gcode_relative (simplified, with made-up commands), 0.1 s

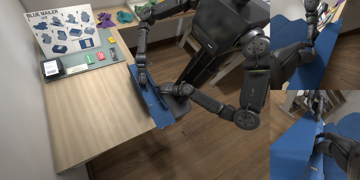R 426 -34 783, 7 9 -99, 19 98 10, 0, tips 27 65 80, 24 93 101, 4 34 53, -9 32 50, -19 31 46. L 351 70 814, 22 -19 -96, -72 63 -29, 0, tips 28 -66 79, 25 -94 101, 5 -34 54, -8 -32 49, -18 -31 46. Base. Camera 752 354 1597, -28 -41 -87, -90 42 9

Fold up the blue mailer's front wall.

T2 G91 G1 X-7.6 Y-1.2 Z3.3 A-2.6 B-3.0 C0.6 S0.0
